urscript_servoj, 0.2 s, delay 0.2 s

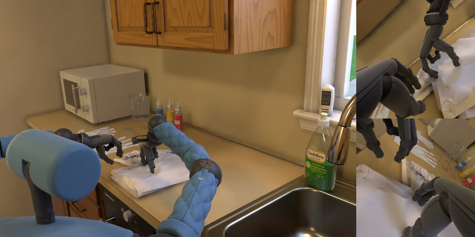R joints 115 19 -81 61 83 -69 15, 749 -84 935, 0 -1 -100, 87 49 0, 57, tips 17 10 124, 27 84 124, 6 84 124, -13 40 67. L joints 132 30 -112 83 101 -20 13, 737 47 975, 33 -32 -89, -65 61 -46, 24, tips 17 -25 124, 25 -65 125, 6 -66 124, -13 -40 67. Torso joints 161. Camera -446 -391 1499, 94 14 -29, 14 -99 -5
servoj([2.0107, 0.3263, -1.4164, 1.0724, 1.4425, -1.1979, 0.2584]) # right
rq_move(103) # right
set_thumb([0.017, 0.010, 0.124]) # right
set_index([0.027, 0.084, 0.124]) # right
set_middle([0.006, 0.084, 0.124]) # right
set_ring([-0.013, 0.040, 0.067]) # right
servoj([2.2997, 0.5160, -1.9603, 1.4479, 1.7688, -0.3569, 0.2304]) # left
rq_move(190) # left
set_thumb([0.017, -0.025, 0.124]) # left
set_index([0.025, -0.065, 0.125]) # left
set_middle([0.006, -0.066, 0.124]) # left
set_ring([-0.013, -0.040, 0.067]) # left
set_torso([0.161])

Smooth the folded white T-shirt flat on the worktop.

servoj([2.0096, 0.3271, -1.4173, 1.0750, 1.4423, -1.1987, 0.2606]) # right
set_index([0.027, 0.083, 0.124]) # right
set_middle([0.006, 0.084, 0.125]) # right
servoj([2.0909, 0.3178, -1.6898, 0.9340, 1.9499, -0.5272, -0.1936]) # left
rq_move(199) # left
set_thumb([0.017, -0.028, 0.124]) # left
set_index([0.025, -0.065, 0.124]) # left
